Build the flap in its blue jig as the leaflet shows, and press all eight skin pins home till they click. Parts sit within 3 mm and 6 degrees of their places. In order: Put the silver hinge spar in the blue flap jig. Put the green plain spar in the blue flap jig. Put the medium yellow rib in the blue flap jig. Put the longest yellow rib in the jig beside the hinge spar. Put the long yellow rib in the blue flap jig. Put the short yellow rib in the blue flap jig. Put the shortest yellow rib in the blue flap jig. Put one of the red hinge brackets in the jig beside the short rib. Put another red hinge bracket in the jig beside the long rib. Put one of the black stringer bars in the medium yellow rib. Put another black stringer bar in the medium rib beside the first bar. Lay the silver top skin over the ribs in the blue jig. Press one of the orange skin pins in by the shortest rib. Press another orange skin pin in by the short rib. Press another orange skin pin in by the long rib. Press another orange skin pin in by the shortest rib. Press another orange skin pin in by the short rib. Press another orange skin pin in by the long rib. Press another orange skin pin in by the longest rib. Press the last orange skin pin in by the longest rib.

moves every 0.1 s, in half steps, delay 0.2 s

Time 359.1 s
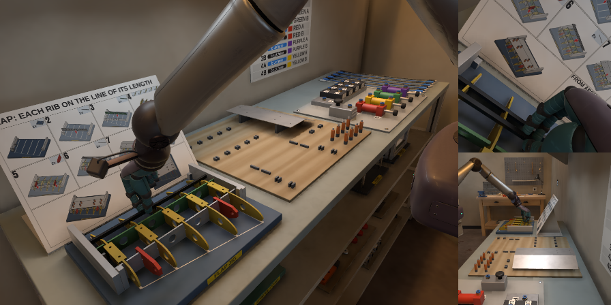C528 R450597377507600501428505569001t515539625i524555626m506556626r490542556l478541551e533486339

hold
hold
hold
hold
R504498498
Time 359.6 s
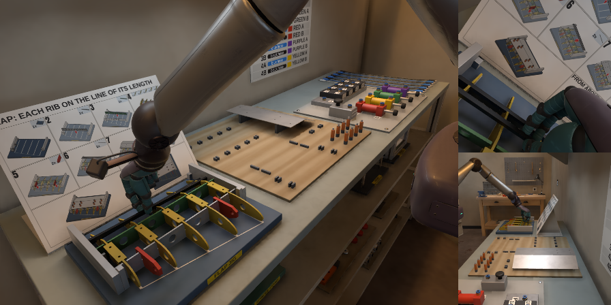C528 R450597377507600501428505569002t515539625i524555626m506556626r490542556l478541551e533486338

hold
R504500500
hold
R504502500
hold
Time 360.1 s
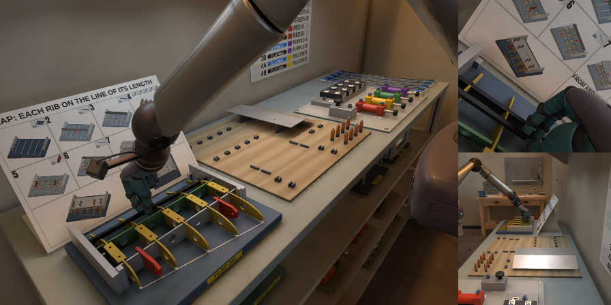C528 R450597376507600501428505569001t515539625i524555626m506556626r490542556l478541551e533486338

R502502500
R502502500
R502502500t501510496i498494497m500494497
R504502500
R504502500
